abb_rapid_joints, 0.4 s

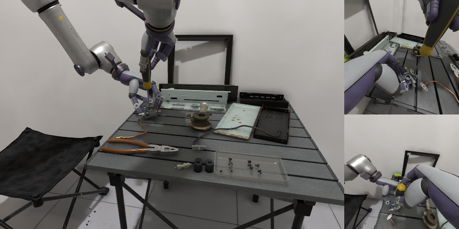R joints -9 68 105 -28 -31 21, 572 21 180, -6 48 -88, 94 33 11, 19, tips 14 32 137, 24 69 138, 6 67 137, -11 28 71. L joints 17 95 62 -111 -35 83, 601 62 23, -30 -55 -78, -88 48 0, 30, tips 17 -29 136, 24 -73 137, 6 -79 137, -11 -28 70. Camera 145 -487 320, 66 63 -40, 69 -72 -1
T_ROB_R: MoveAbsJ [-9.2,68.3,104.8,-28.3,-31.4,20.9], vmax, fine, tool0;
T_ROB_R: g_MoveTo 19.2;
T_ROB_R: Set_thumb [14.5,32.0,136.9];
T_ROB_R: Set_index [24.0,68.5,138.5];
T_ROB_R: Set_middle [5.5,66.9,136.7];
T_ROB_R: Set_ring [-11.0,28.0,70.6];
T_ROB_L: MoveAbsJ [16.9,94.5,61.8,-111.4,-34.6,82.8], vmax, fine, tool0;
T_ROB_L: g_MoveTo 30.5;
T_ROB_L: Set_thumb [17.1,-29.0,136.3];
T_ROB_L: Set_index [24.5,-73.3,136.8];
T_ROB_L: Set_middle [5.5,-78.6,137.2];
T_ROB_L: Set_ring [-11.0,-28.0,70.4];

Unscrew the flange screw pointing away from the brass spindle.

T_ROB_R: MoveAbsJ [-1.8,70.0,96.9,-76.9,-26.6,45.2], vmax, fine, tool0;
T_ROB_R: g_MoveTo 4.4;
T_ROB_R: Set_thumb [13.9,48.1,132.6];
T_ROB_R: Set_index [24.0,62.1,136.7];
T_ROB_R: Set_middle [5.5,58.1,133.1];
T_ROB_R: Set_ring [-11.0,28.0,70.9];
T_ROB_L: MoveAbsJ [17.1,95.2,61.3,-111.5,-34.6,82.6], vmax, fine, tool0;
T_ROB_L: g_MoveTo 15.3;
T_ROB_L: Set_thumb [13.1,-49.0,130.3];
T_ROB_L: Set_index [25.5,-69.3,135.8];
T_ROB_L: Set_middle [4.5,-61.6,131.2];
T_ROB_L: Set_ring [-11.0,-28.5,70.6];
